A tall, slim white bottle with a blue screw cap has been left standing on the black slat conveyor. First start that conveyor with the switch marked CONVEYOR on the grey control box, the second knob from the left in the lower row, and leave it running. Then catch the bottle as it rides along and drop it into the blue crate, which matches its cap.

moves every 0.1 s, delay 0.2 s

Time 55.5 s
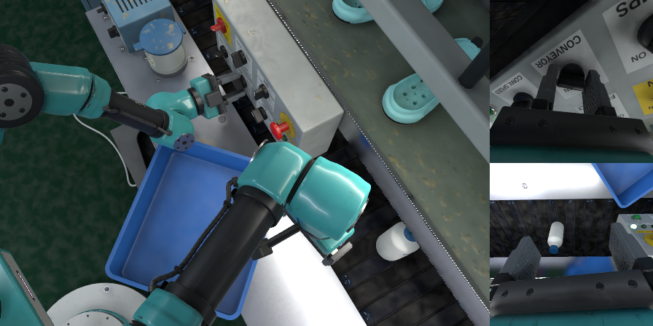C570 R527684288500600500438500578094 L495740393587512548473430566035

L500501499531505518500
L500501499540507524500
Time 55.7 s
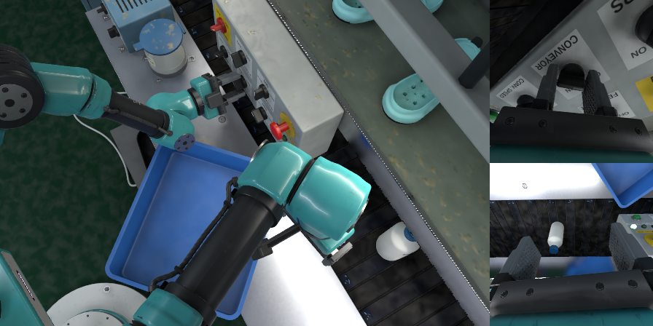C570 R527684288500600500438500578094 L495740393586511549479419555035

L500501499543509527500
L500501499543509528500
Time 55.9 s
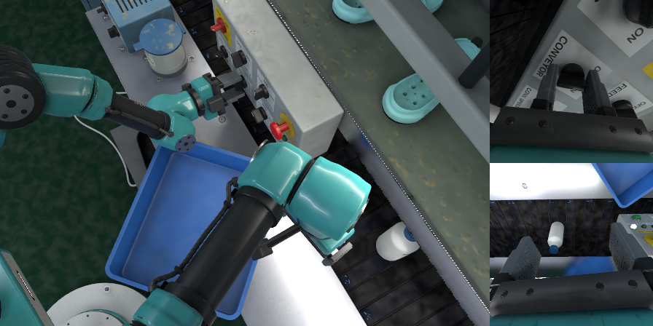C570 R527684288500600500438500578094 L495739393586509550494404527035

L500501499543508529500
L500501499541506527500
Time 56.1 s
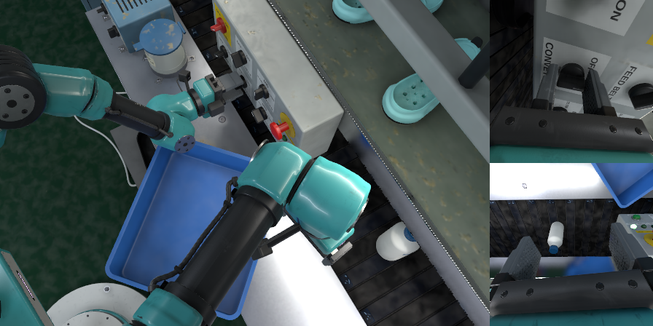C570 R526684288500600500438500578094 L495739393587509549509400502035

L500502499534505523500
L500502499524503517500
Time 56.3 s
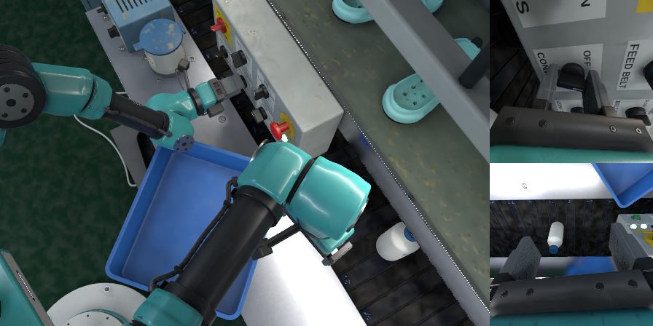C570 R527684288500600500438500578094 L495739393587509548530413461035

L500502499512502510500
L500502499503500504500
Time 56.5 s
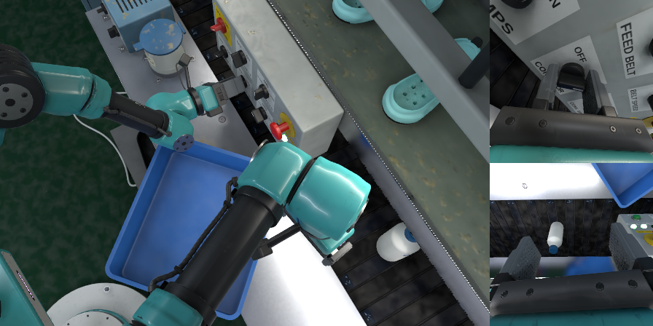C570 R527684288500600500438500578094 L495739393587510548537424447035

hold
hold
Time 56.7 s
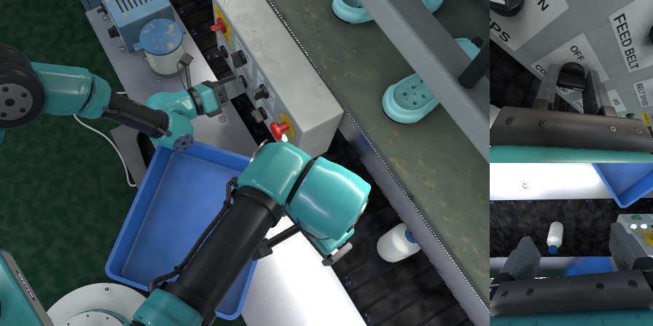C570 R527684288500600500438500578094 L495740393587510547540429442035

hold
hold
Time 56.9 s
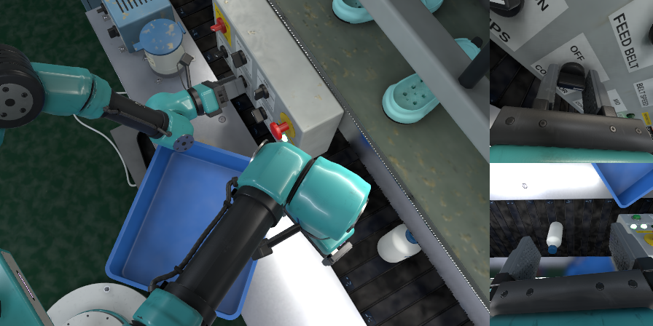C570 R527684288500600500438500578094 L495740393587510548540429442035

hold
hold
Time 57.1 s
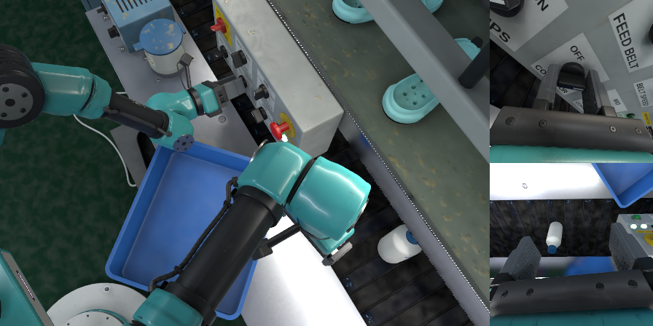C570 R527684288500600500438500578094 L495740393587510548540429442035

hold
hold
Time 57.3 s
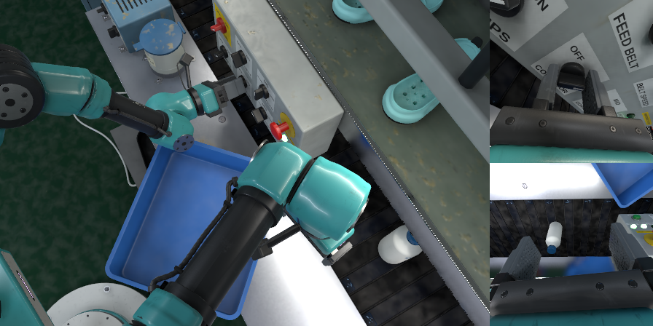C570 R527684288500600500438500578094 L495740393587510548540429442035

hold
hold
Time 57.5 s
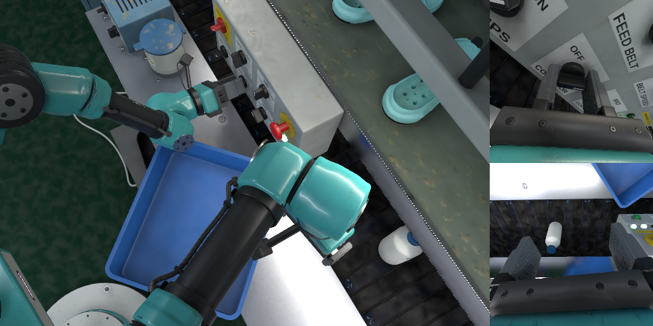C570 R527684288500600500438500578094 L495740393587510548540429441035

R501501500501502500500 L500501499499500502524
R503503499502505500500
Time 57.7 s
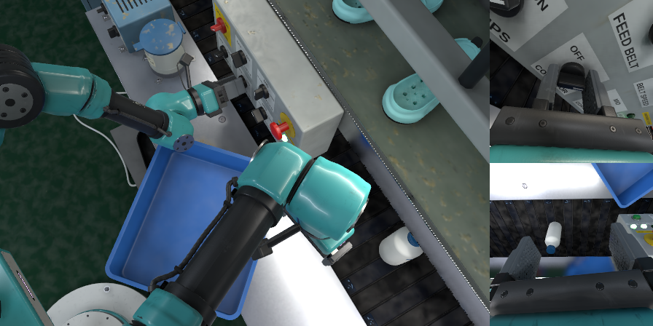C570 R527684288500600500438500578094 L495740393587510548540429441035

R505506498504510499500 L499501499
R507510497506515499500 L498500500
